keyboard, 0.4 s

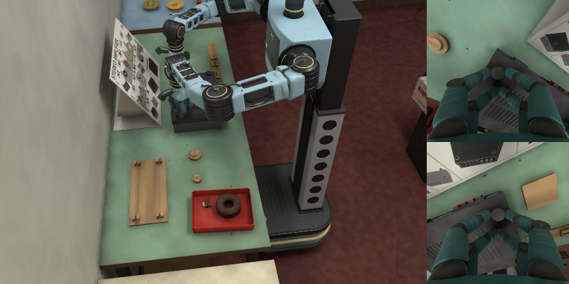R -186 1111 1435, 0 100 0, 27 0 96, 20, tips 18 -17 132, 19 19 130, -19 4 131, -19 -8 131. L -165 1113 1217, 0 100 0, -62 0 79, 20, tips 19 18 131, 19 -18 131, -19 -5 130, -19 8 130. Base. Camera 2030, -3 73 68, 100 4 0

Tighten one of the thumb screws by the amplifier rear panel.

R> d1 w7 q21 z20 thumb 0 -11 0 index 0 13 1 middle 0 20 1 ring 0 -17 0 L> a6 r1 w4 q21 z19 thumb 0 10 0 index 0 -11 1 middle 0 -19 1 ring 0 16 1
